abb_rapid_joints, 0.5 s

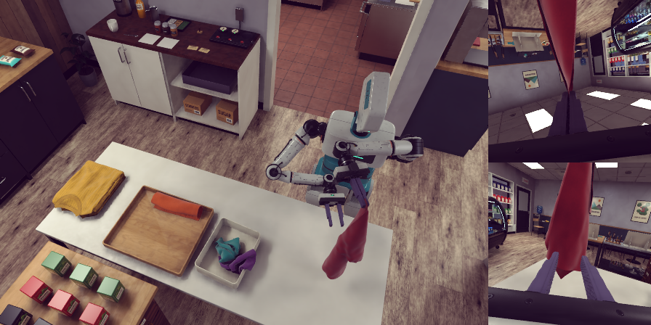R joints 55 29 -103 130 139 83 -89, 454 12 231, 93 36 -4, 36 -93 0, 45. L joints 140 -4 -108 75 59 -100 -87, 593 60 642, 85 52 -9, -52 86 0, 2. Torso joints 404. Base. Camera 1398 -112 1721, -59 -23 -77, -36 93 -1
T_ROB_R: MoveAbsJ [54.7,29.1,-102.9,129.6,139.1,83.5,-88.7], vmax, fine, tool0;
T_ROB_R: g_MoveTo 44.9;
T_ROB_L: MoveAbsJ [140.2,-3.6,-108.4,74.9,59.2,-99.6,-86.6], vmax, fine, tool0;
T_ROB_L: g_MoveTo 2.0;
Set_torso [404.5];
Set_base [0.0,0.0,0.0];

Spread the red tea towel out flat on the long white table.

T_ROB_R: g_MoveTo 45.0;
T_ROB_L: g_MoveTo 1.9;
Set_base [-0.1,0.0,0.0];
